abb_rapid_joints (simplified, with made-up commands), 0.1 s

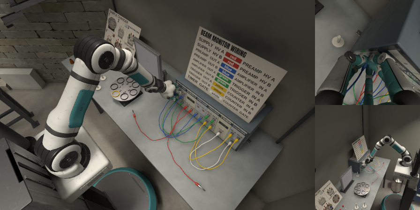R joints -10 44 110 44 -17 67, 701 60 152, 64 -10 -76, -22 -97 -6, 9, tips 0 -12 144, 7 -3 142, 5 8 142, -5 15 145, -12 -8 145. Torso joints 844. Base. Camera 186 -435 1064, 34 46 -82, 74 -67 -7
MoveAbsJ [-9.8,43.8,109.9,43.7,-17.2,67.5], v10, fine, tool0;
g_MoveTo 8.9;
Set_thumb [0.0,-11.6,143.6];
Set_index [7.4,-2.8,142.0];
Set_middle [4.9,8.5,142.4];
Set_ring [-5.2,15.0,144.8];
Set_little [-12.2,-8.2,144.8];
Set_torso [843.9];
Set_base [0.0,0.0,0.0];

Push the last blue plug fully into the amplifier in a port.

MoveAbsJ [-9.9,44.4,111.9,32.7,-23.0,78.7], v500, fine, tool0;
g_MoveTo 0.0;
Set_thumb [0.0,-13.6,143.6];
Set_index [9.4,-3.3,142.0];
Set_middle [6.4,8.5,141.9];
Set_ring [-5.2,9.0,141.8];
Set_little [-9.7,-3.7,141.8];
